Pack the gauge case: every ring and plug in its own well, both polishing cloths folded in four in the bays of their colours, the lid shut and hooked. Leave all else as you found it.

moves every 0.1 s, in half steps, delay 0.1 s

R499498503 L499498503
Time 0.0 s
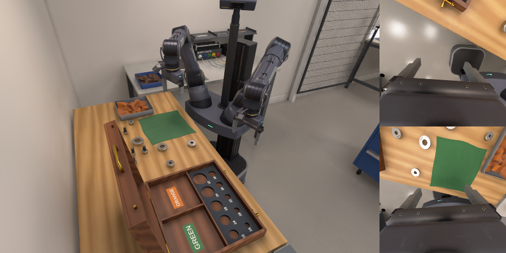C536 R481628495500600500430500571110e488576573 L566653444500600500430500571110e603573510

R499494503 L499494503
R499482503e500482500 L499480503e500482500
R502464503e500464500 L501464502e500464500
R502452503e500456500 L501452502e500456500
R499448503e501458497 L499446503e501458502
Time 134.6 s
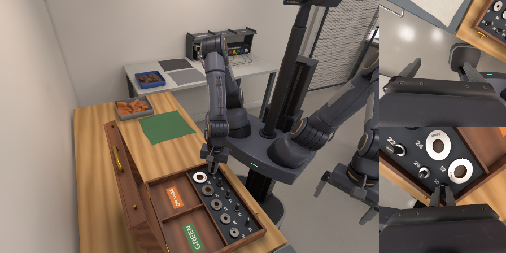C536 R528677414500600500404500527013e524561467 L610634342500600500430500571110e647553408

R501506502
R501504502
R500504504
hold
hold
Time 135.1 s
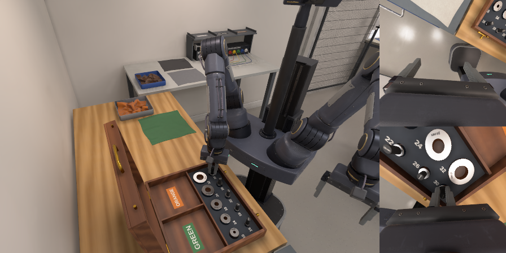C536 R528679414500600499404500526013e524561466 L610633342500600500430500571110e647553408

R502500503502500499514
R502500503502500499513
hold
hold
hold
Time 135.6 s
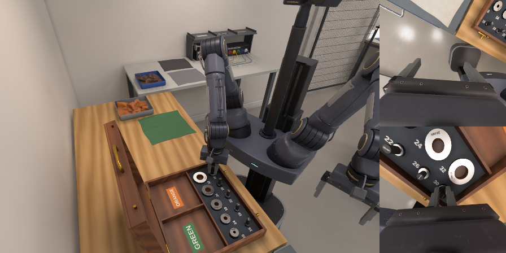C536 R528679414500600500404500527023e524561466 L610634342500600500430500571110e647553408

R498500501
hold
hold
hold
R501486502
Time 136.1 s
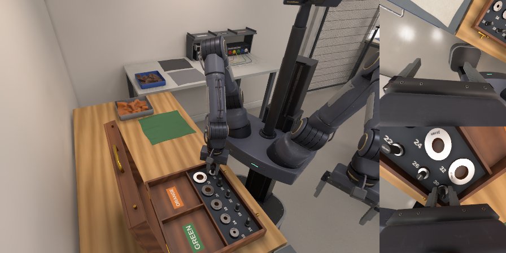C536 R528679414500600500404500526026e524561465 L610633342500600500430500571110e647553408

R498470501
R498450501
R499436503500500500504
R489426505500496500500
R478422509500492500511
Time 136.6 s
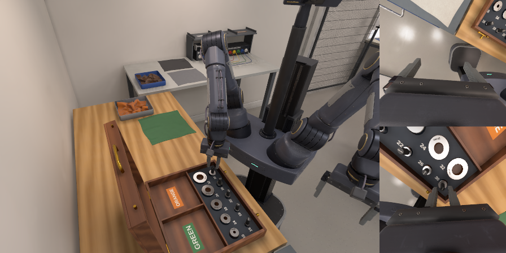C536 R528667414500600500403500526026e525558472 L610634342500600500430500571110e647553408

R466424514500488500500
R461430520500486500516
R460440518500484500500
R464452513500486500500
R473466510501490502500
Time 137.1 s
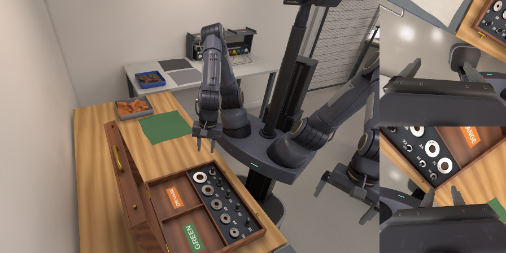C536 R517647418500600500401500512042e525554488 L610633342500600500430500571110e647553408

R484478508501494502500
R490488504
R497496502500500500505
hold
hold
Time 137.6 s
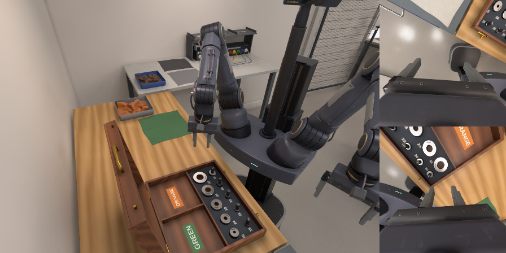C536 R515644418500600500400500510042e525554490 L610633342500600500430500571110e647553408

hold
R502500503500500500497
hold
R499498503
hold
hold
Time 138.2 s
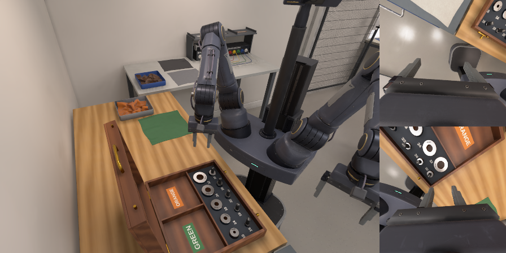C536 R515644418500600500400500510044e525554490 L610633342500600500430500571110e647553408

B500499499
R501500502 B499493491
B498481476
B496467459
B493456446
